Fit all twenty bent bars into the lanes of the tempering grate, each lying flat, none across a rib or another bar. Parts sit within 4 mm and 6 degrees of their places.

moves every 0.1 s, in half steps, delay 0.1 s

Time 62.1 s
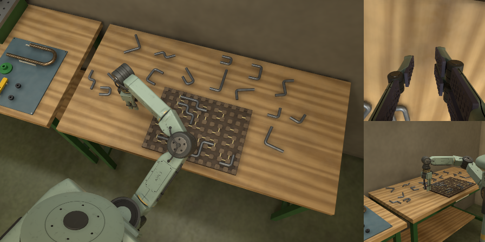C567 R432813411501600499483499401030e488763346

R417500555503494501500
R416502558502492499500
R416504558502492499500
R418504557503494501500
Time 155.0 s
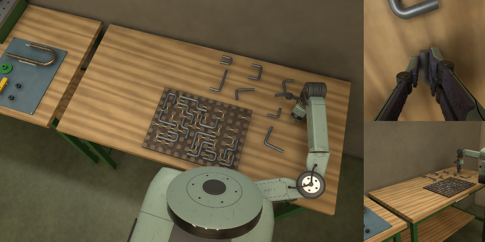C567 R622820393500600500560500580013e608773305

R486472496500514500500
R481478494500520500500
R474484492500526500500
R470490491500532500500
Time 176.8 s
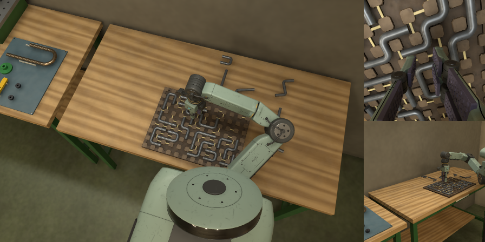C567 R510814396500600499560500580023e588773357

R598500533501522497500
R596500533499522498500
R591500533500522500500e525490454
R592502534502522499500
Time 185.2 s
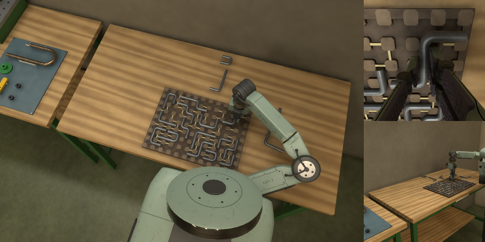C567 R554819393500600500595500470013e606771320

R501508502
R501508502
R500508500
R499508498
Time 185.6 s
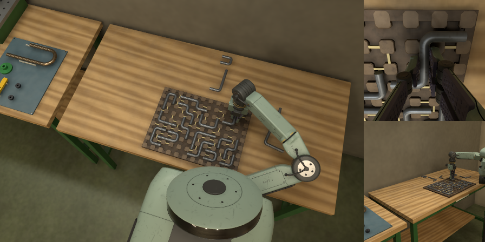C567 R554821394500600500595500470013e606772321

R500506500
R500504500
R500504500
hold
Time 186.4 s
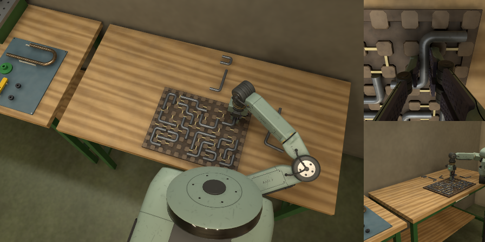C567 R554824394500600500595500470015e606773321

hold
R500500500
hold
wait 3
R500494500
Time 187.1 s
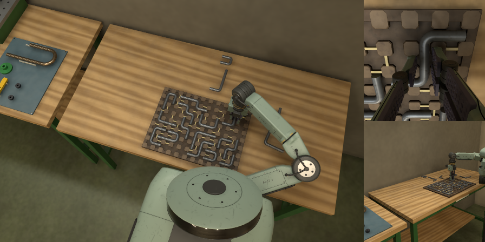C567 R554824394500600500595500470021e606773321

R500488500
R501476502
R501466502500500500504
R499468504500502500500
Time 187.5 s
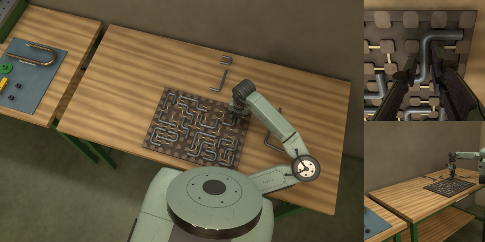C567 R554819394500600500595500470021e605770321

R501476508500508500500
R505482515500514500500
R507486521500518500500
R509490527500524500500
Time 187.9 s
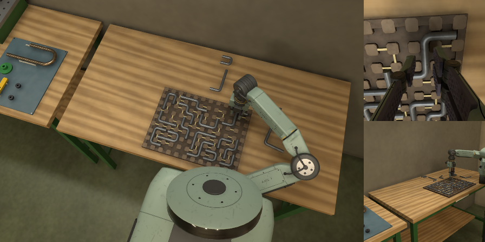C567 R555814397500600500592500461025e604767322

R511494532500528500500
R512498536500532500500
R511500539500534500505
R511500539502536499500e489494525
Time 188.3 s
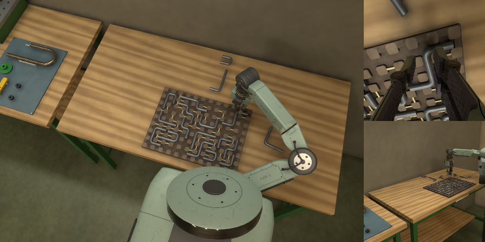C567 R558813405500600499580500440028e601765327

R512500536502534499500e494506527
R512500536500534500500
R513500538500534500500
R513500538501534497500
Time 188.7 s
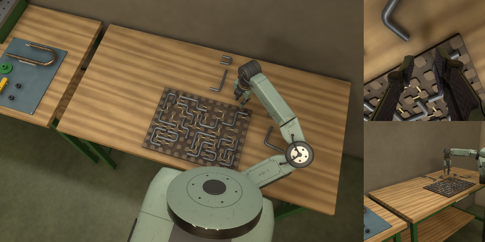C567 R560813412499600499565500424030e600765331

R513500538501534497500e489498525
R513500538502534499500e493514530
R511500539502534499500e494522534
R511500539500534500500
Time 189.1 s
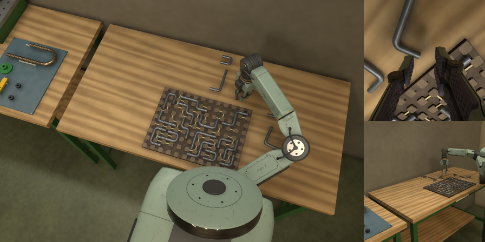C567 R563813421500600500540500408030e597767339

R510500537500534500500
R511502534502534499500
R511504534502532499500
R510510530502526499500
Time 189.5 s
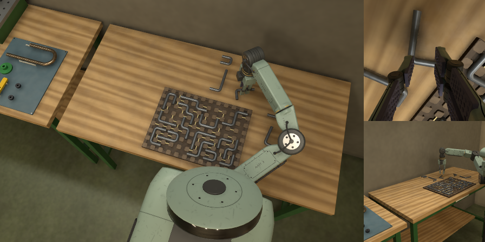C567 R565814428500600500518500402030e595766343

R508514523500520500500
R505520515500514500500
R503524509502510499500
R502516506
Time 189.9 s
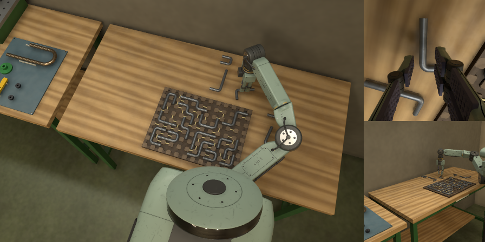C567 R566817433500600500504500400030e593767347

hold
hold
hold
R500506500
R502514499
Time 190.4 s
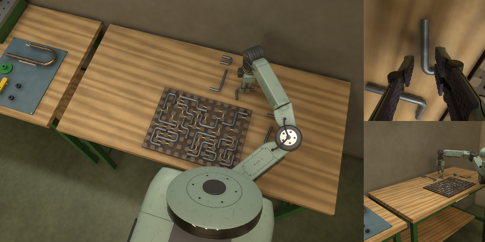C567 R567819433500600501503501400030e593768347

R502522499
R499526498
R499524498
R502518499
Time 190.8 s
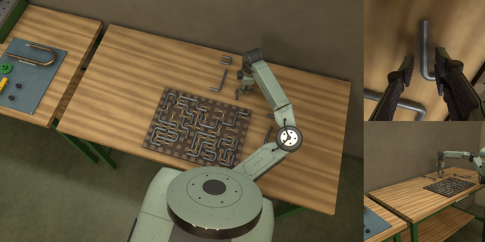C567 R567824433500600500503500400030e594770347

R500512500
R498508501
R500504500
hold
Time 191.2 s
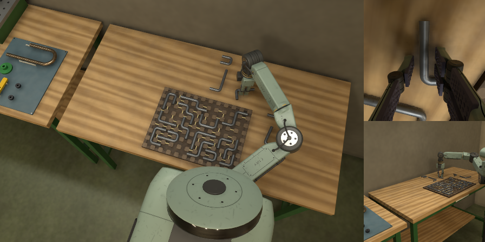C567 R567826433500600500503500400030e595771347

R500500500500500500470
hold
hold
hold
hold
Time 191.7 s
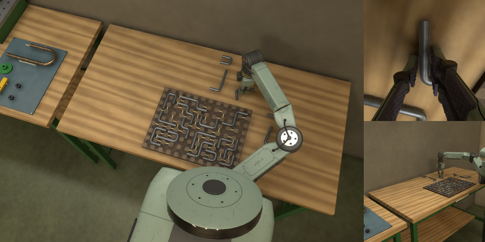C567 R567826433500600500503500400014e595771347

hold
hold
hold
hold
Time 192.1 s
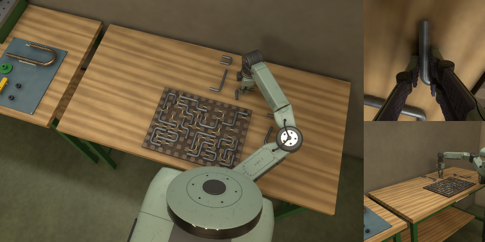C567 R567826433500600500503500400013e595771347

hold
R500494500
R500486500
R499474498
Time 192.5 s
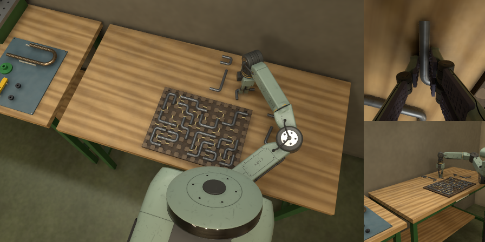C567 R567826433500600500503500400013e595771347

R499466498
R498462494500496500500
R493462492498492501500
R487470485498486501500
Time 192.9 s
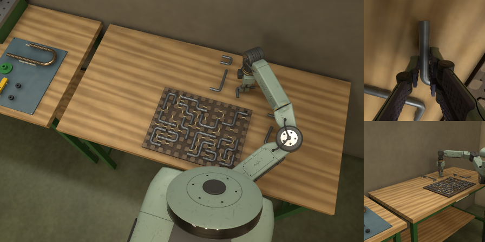C567 R566819432500600501504501400013e594768346

R479478482500480500500
R472484474500472500500e507500489
R468488468500468500500
R464496468500466500500
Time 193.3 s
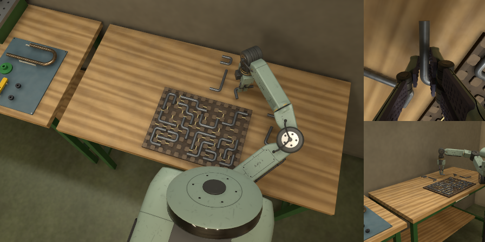C567 R562814428500600500519500402013e594766345

R461498465498462501500
R461500465498462501500
R461498465498462501500
R460498463498462501500
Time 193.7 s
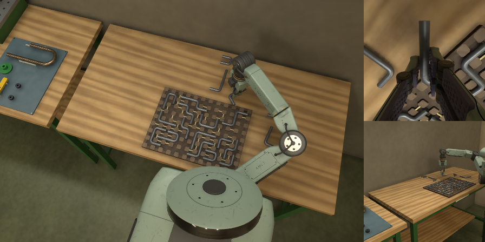C567 R554814421500600500545500411013e596767342

R462498462500462500500
R462500462500462500500
R461500465498462501500
R461500465498462501500
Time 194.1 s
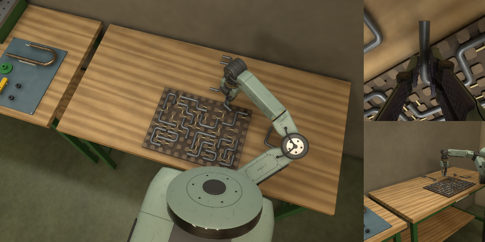C567 R545813412501600501569500428013e597767340

R460498463498462501500
R461498465498464501500
R459498465500464500500
R460500463500462500500
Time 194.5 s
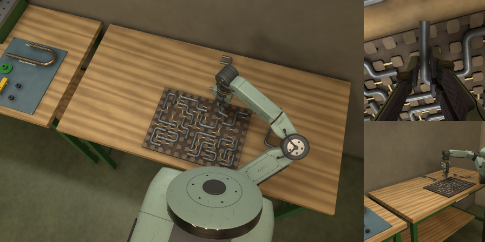C567 R537813405501600500586500450013e598768340

R463500464499462503500e501516510
R463500464498462501500
R461500465498462501500
R459500465500462500500
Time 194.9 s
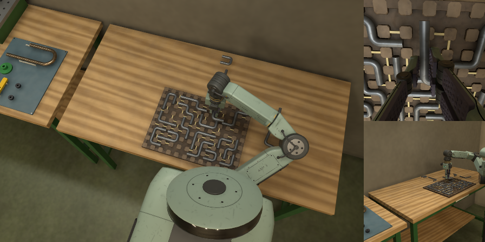C567 R527814396501600500598500481013e597771343

R461500465500464500500
R460500463498462501500
R461498465498462501500
R461498465500462500500
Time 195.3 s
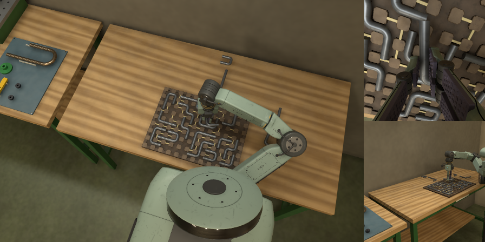C567 R518814388500600500600500509013e595772347

R461498467500462500500
R461498465498462501500
R461500465498464501500
R461500465498464501500e481512532
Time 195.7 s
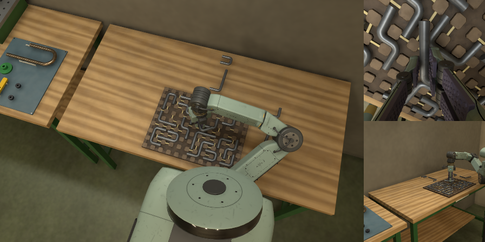C567 R511813381500600500594500534013e593773350

R461500465498462501500
R460502463500462500500
R460500463500462500500
R463500464500462500500
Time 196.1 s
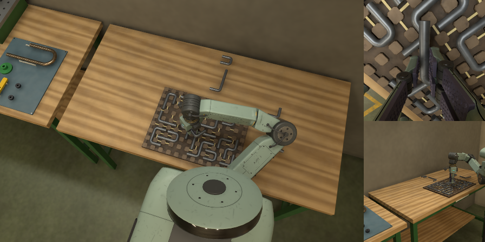C567 R502814373500600500581500559013e588774357

R463498466498462501500
R461498465498462501500
R461498465500464500500
R463502464501464502500
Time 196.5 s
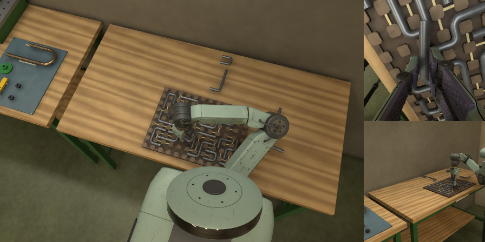C567 R494814366501600500560500580013e581774365

R466506467499466503500
R470508474498472501500
R476512479500478500500
R484516484500484500500
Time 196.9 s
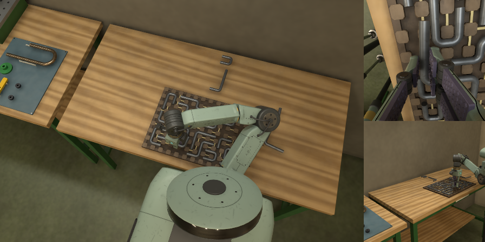C567 R485815358500600500537500593013e572774372

R490518489500490500500
R494512496500494500500
hold
hold
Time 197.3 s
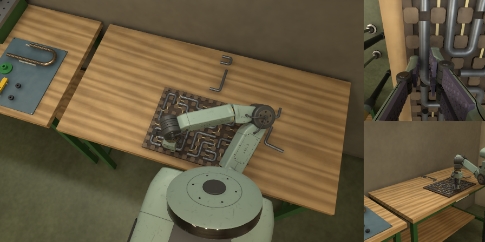C567 R483818356500600500530500595013e570775374

R500500500
R500502500
R500506500
R498508501
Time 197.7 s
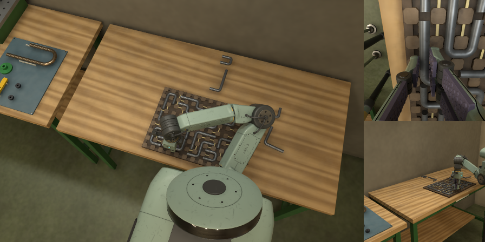C567 R483819356500600500530500595013e570775374

R498506501
R498506501
R498508501
R500508500
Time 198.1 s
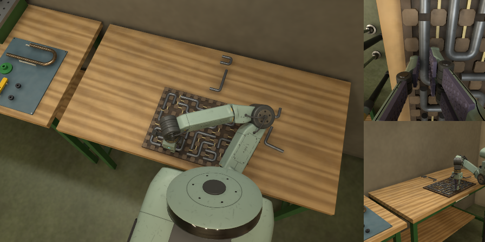C567 R483821356500600500530500595013e570775374

R500508500e499510504
R500508500
R500506500
R502504499
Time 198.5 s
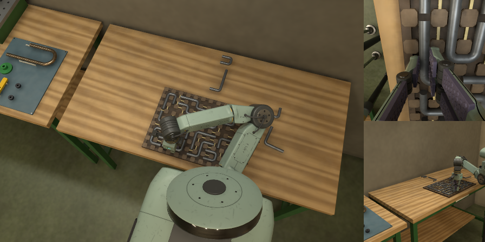C567 R483823356500600500530500595013e570777375

R502504499
R500502500
hold
hold
hold
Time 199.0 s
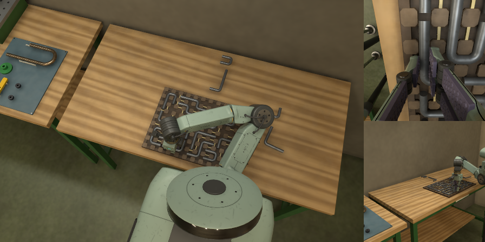C567 R483823356500600500530500595013e570778375

R500500500500500500514
R500500500500500500508
hold
hold
hold
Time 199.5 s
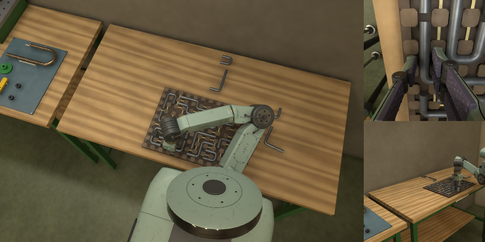C567 R483823356500600500530500595021e570778375

hold
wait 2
R500494500
R500486500
R501476502
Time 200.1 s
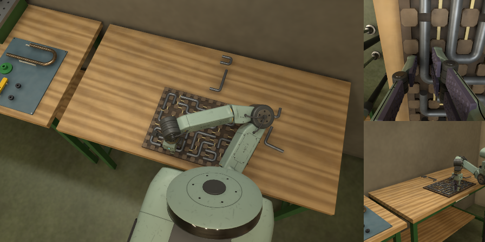C567 R483822356500600500530500595021e570777375

R503468503500500500504
R511470507
R522476514
R539482523500502500500e545490464
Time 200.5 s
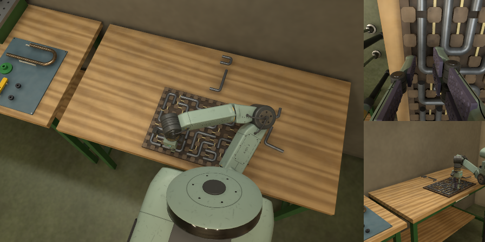C567 R485816358500600500530500595025e571775373

R557486531500504500500e565486442
R573490536500504500500e578488423
R590494541499504498500e580504418
R603496541499504498500e582506405
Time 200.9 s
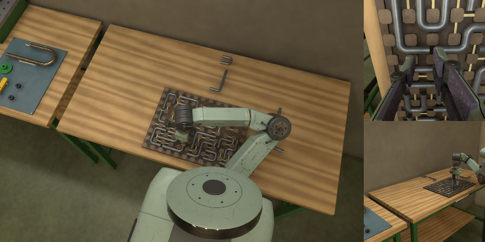C567 R501813366500600500533500594025e589774357

R605500536500504500505e574500393
R606502532500506500500e562488384
R606500527501506497500e550496392
R608498521501506497500e538496394
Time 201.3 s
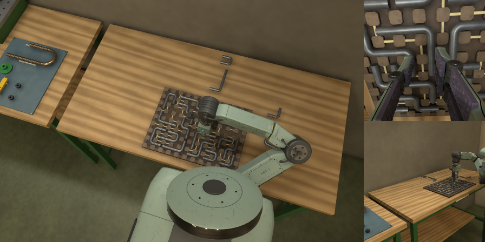C567 R524813373500600500537500593030e603774333

R606500513e531496397
R608500506499504498500e521488394
R608502500499506498500e514492398
R606502490501506497500e512506405
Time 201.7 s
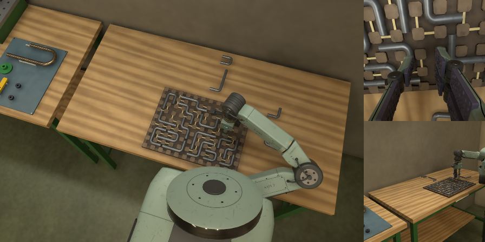C567 R545813375500600499539501592030e607774316

R606500481502504499500e505500401
R604500476500504500500e497498404
R602500472499506498500e486488410
R603502467e486498416
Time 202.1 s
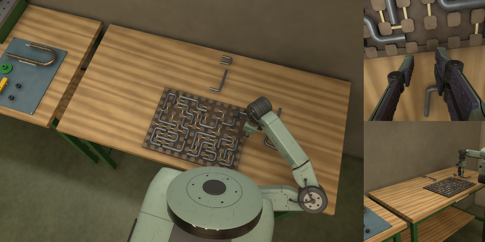C567 R568814370499600500543501590030e609774295

R598504465501504497500e485498423
R585510465499504498500e481492430
R566514469499504498500
R545520478
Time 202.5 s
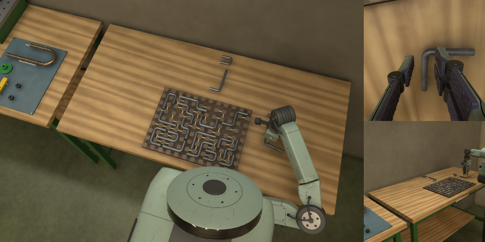C567 R589816362500600500546500589030e604774275

R529522486
R513514494
hold
R500500500
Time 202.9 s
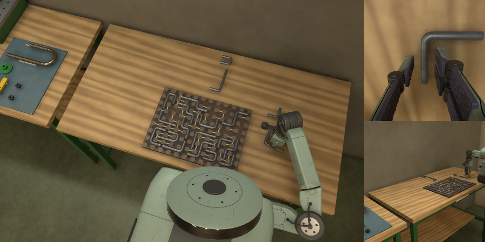C567 R593819360500600500546500589030e604776272

hold
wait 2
R500506500
R502514499
R502522499
